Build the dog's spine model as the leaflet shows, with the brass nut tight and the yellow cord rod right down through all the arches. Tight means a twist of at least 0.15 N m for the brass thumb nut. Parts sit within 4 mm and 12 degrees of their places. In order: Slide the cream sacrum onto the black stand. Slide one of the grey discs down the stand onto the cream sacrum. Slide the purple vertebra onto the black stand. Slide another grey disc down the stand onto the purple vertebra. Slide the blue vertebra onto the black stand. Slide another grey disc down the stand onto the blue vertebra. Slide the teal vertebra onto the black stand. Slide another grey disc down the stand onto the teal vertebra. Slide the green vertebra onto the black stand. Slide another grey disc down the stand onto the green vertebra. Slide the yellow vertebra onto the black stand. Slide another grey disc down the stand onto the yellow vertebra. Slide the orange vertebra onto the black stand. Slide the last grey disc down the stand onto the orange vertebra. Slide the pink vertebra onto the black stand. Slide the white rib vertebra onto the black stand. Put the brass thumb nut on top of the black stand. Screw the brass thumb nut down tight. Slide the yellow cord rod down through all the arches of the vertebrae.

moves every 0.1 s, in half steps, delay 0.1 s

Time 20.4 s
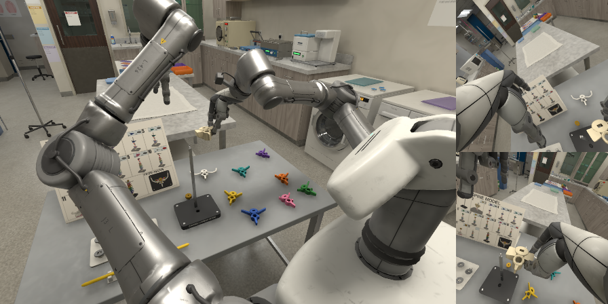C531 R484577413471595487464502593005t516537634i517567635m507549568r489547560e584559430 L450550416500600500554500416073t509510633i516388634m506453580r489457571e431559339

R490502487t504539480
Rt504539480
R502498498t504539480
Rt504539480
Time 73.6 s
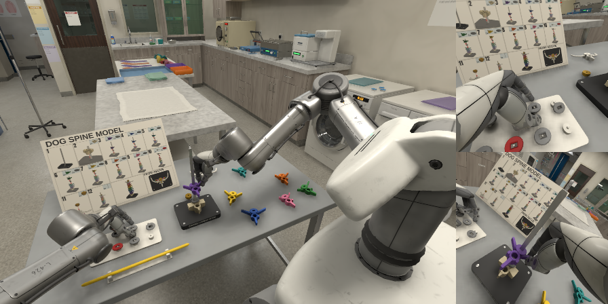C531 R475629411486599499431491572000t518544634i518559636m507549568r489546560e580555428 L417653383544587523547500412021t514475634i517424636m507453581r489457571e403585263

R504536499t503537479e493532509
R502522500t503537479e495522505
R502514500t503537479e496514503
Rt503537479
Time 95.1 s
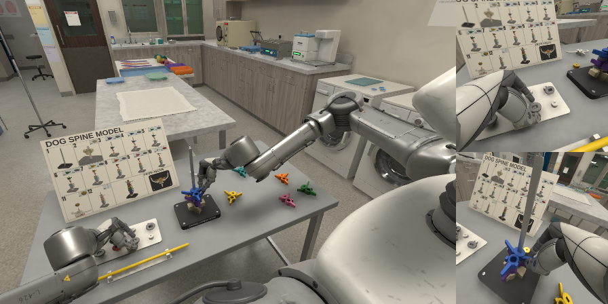C531 R476633412468593483441495581000t517541634i518559636m507548568r489546560e591564418 L423653371544587523547500412012t515469635i517428636m507453580r489456571e408569258

Rt500500499i500500499 Lt500498499i500502499
Rt500498500i500502500 Lt500495499i500503499m500500498r500500498
Rt499494500i499507500m500499503r500499503 Lm500500497r500500497
Rt499492500i499509500m500500505r500498506 Lt501495499i501505499m500500496r500500497
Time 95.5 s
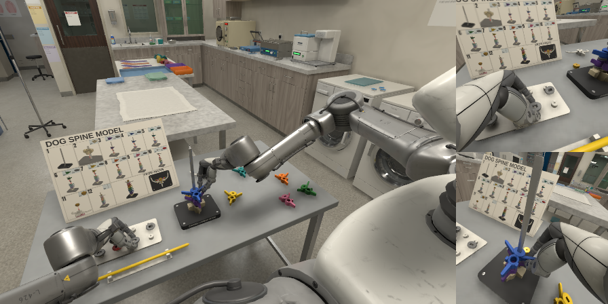C531 R476633412468593483441495581000t517539633i518561635m507548568r489546560e591564418 L423653371544587523547500412010t516468635i516431635m507453580r489456571e408569258

Rt499495500i499506500m500497506r500497507 Lr500499497
Rt500498501m499499507r500499506
Rr500500504
Rm500501504r500500503
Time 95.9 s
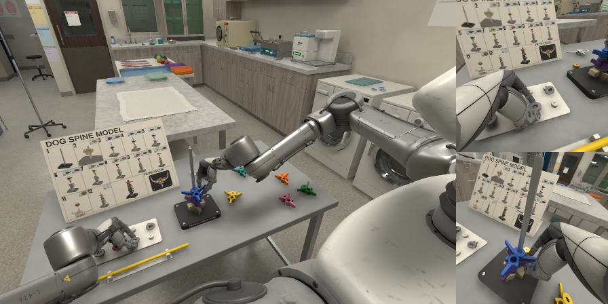C531 R476633412468593483441495581009t516532634i517568635m507546575r489543568e591564418 L423653371544587523547500412009t516467635i517431636m507453576r489456567e408569258

L504488499
Rm500501502 L504476499
L502470500
L504474497
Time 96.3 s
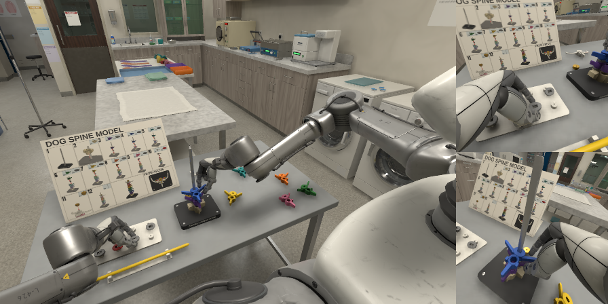C531 R476633412468593483441495581010t515532634i517569635m507547579r489543571e591564418 L423651371544587524547500412009t516467635i517431636m507453576r489455567e408567257

L504484499
L502494498
hold
hold
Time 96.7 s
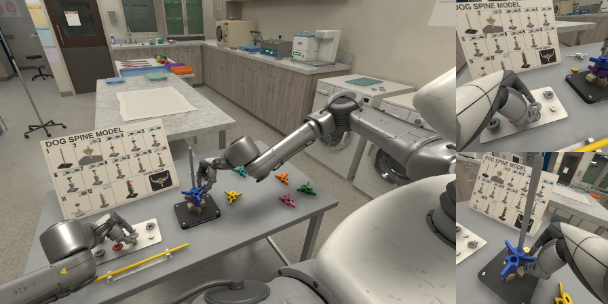C531 R476633412468593483441495581010t516532634i517569635m507547580r489543571e591564418 L423647371544587523547500412009t516467635i517431636m507453576r489455567e408564257

R518490509 L504476501
R536482523 L507452503
R557476542e558474507 L522426513
R572478555t500499500i499501500e565470504 L534410523500500502500
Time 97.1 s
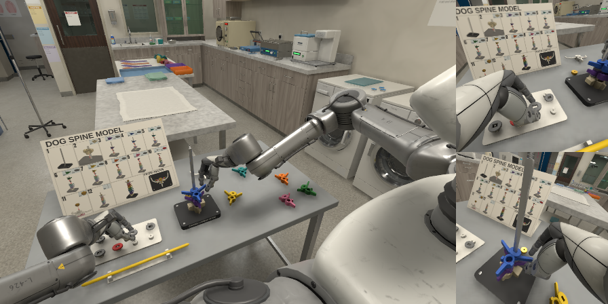C531 R480631415468593483442495581010t516532634i517569635m507547580r489543571e599561419 L423641371544587524547500412009t516467635i517431636m507453576r489455567e408558257

R574490571500502500500e571476503 L541400530
R572506582498504498500 L543400530
R567512591498504498500 L542400532
R565516591498504498500 L542402532e504462524
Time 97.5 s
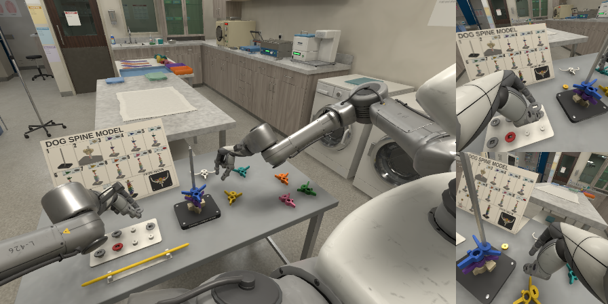C531 R493630429468593483443495582011t515531634i516569635m507547580r489543571e610558419 L431623377543587524547501412009t516467635i517431636m507453576r489455567e409551259

R565516591498504498500 L544400532502502502500e506460525
R565516591500504498500 L545398529
R563516591500506498500 L544398532
R563518589500506498500e506488499 L544400534
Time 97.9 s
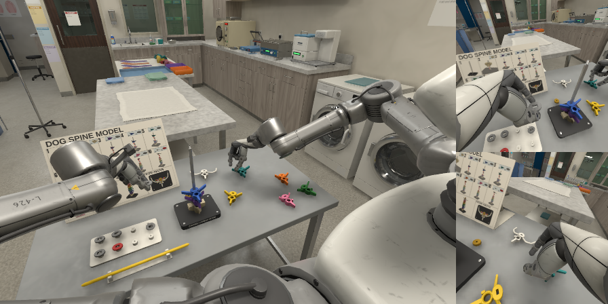C531 R508634451469594482445498583011t515531634i516569635m507547580r489543571e620556418 L440600385543587525547502412009t516467635i517431636m507453576r489455567e410541264

R560528586500506498500 L549408539
R555536578500504498500 L558422547500502502500
R541540556500504498500 L568454558
R526532536 L571482566502500502500
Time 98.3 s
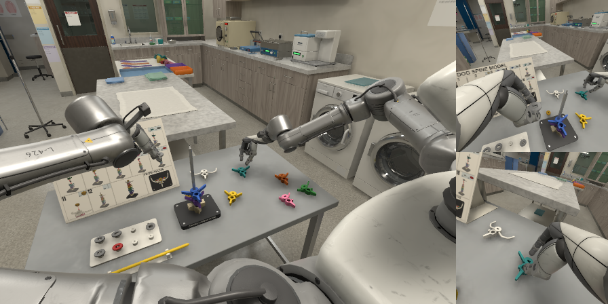C531 R519640467470594482447500585011t515531634i516570635m507547580r489543571e620555418 L449584392543587524546502411009t516467635i517431636m507453576r489455567e411536272

R513520516 L559500555
L542504536
L521500515
hold
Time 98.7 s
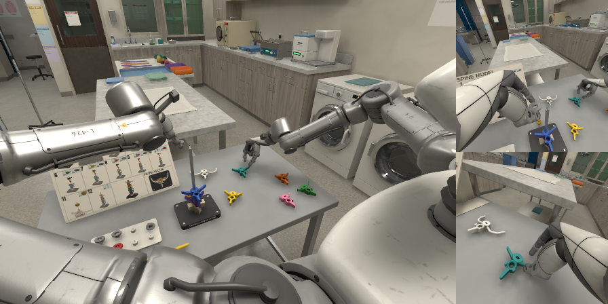C531 R522645472470594482448500586011t515531634i516570635m507547580r489543571e619558419 L461582404542587524546502411009t516467635i517431636m507453576r489455567e412537288

L502498498
hold
hold
hold
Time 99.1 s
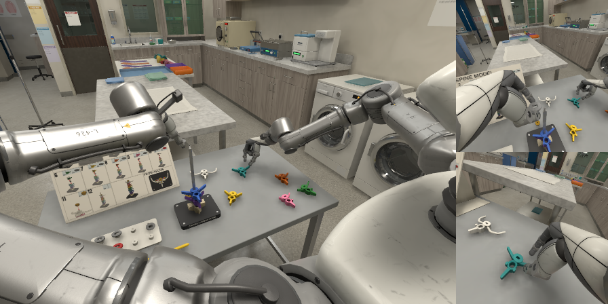C531 R522645472470594483448499586011t515531634i516570635m507547580r489543571e619558419 L462582405542587525546503411009t516467635i517431636m507453576r489455567e412538289

L515500504
L528500510500498500500e506500527
L530504511e507500529
L524506510500498500500
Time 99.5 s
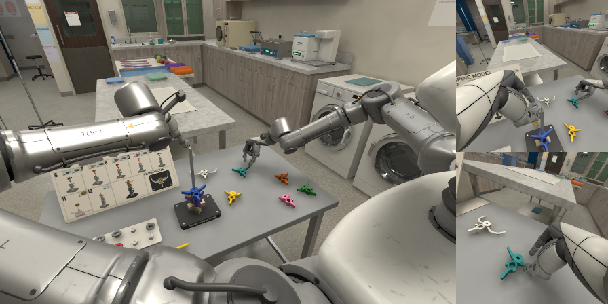C531 R522645472470594483448499586011t515531634i516570635m507547580r489543571e619558419 L465582406542587525547503412009t516467635i517431636m507453576r489455567e412538291

L515510504
L506514499
L500516498
L500516498
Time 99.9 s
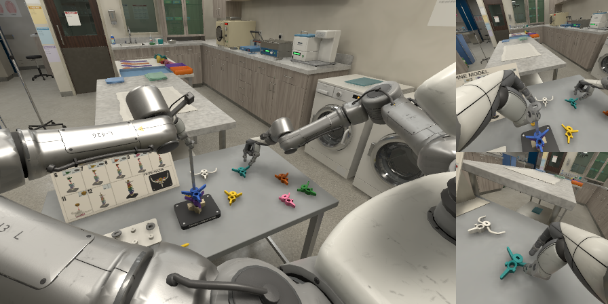C531 R522645472470594483448499586011t515531634i516570635m507547580r489543571e619558419 L468585408542587525547503412009t516467635i517431636m507453576r489455567e413539294

L502518498
L502522498
L502520498
L502516498
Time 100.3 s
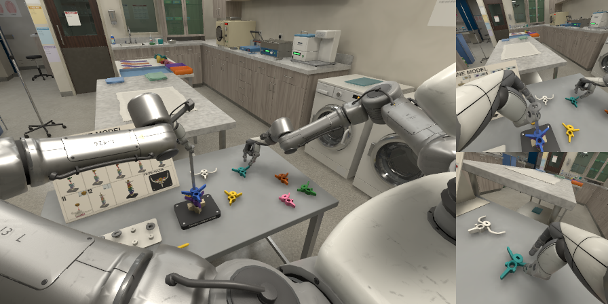C531 R522645472470594483448499586011t515531634i516570635m507547580r489543571e619558419 L468589408542587525547503412009t516467635i517431636m507453576r489455567e412541295

L502510498
hold
hold
hold
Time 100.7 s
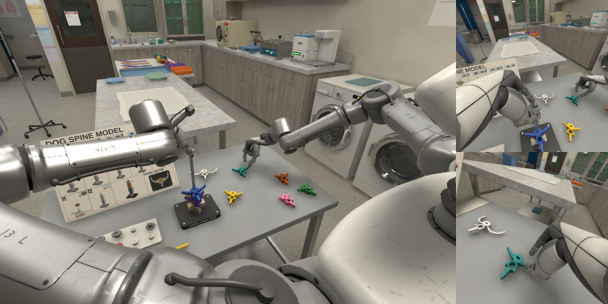C531 R522645472470594483448500586011t515531634i516570635m507547580r489543571e619558419 L468592408542587525547503412009t516467635i517431636m507453576r489455567e412543295

R502512498 L502514498
R499524496 L502536498
R497530496 L500562500
R500530498 L500582500e494552513
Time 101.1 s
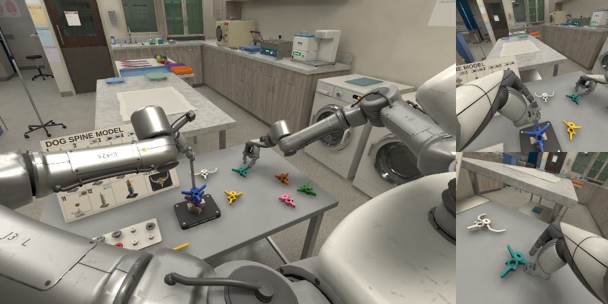C531 R522649472470594483448500586011t515531634i516570635m507547580r489543571e619562419 L468599408542587525547503412009t516467635i517431636m507453576r489455567e411548296

R502526498 L500592498e494562513
R502520498 L502592498e496564513
R500510498500502500500 L502588498e498564512
L502584498
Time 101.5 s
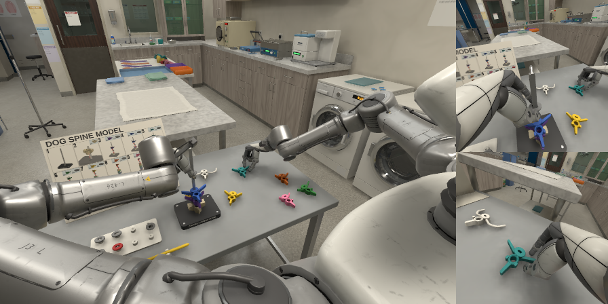C531 R522653472470594483449500586011t515531634i516570635m507547580r489543571e619565419 L468616408542587525547502412009t516468635i517432636m507453576r489455567e410557298

R502498498500500500500 L502562498
L501544496
L500526498
L502516498
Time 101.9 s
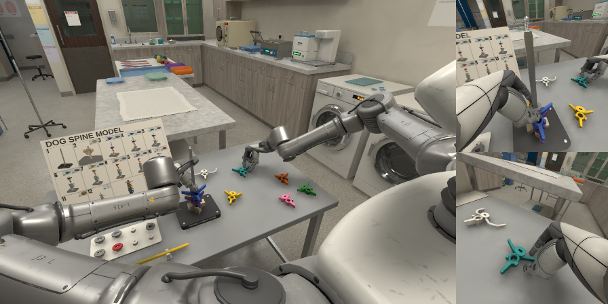C531 R522654472470594482449500586011t515531634i516570635m507547580r489543571e619566419 L467629408542587525547503412009t515468635i517432636m507453576r489455567e410569299

L502508498
hold
L502498500
Rt500503500i500499500 Lt500496499i500503499m500500499
